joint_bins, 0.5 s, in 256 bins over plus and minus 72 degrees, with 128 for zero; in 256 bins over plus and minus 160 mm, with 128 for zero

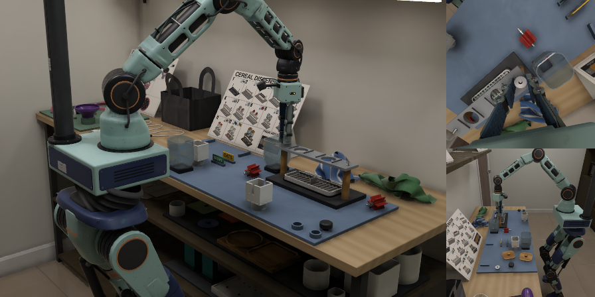R joints 26 42 27 89 -22 55 -146, 576 -68 156, 0 0 -100, 43 90 0, 27. Torso joints 390. Base. Camera -706 -1271 669, 62 73 -30, 76 -64 1

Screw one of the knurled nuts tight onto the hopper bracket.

113 124 105 129 147 125 215 29 128 128 128 128
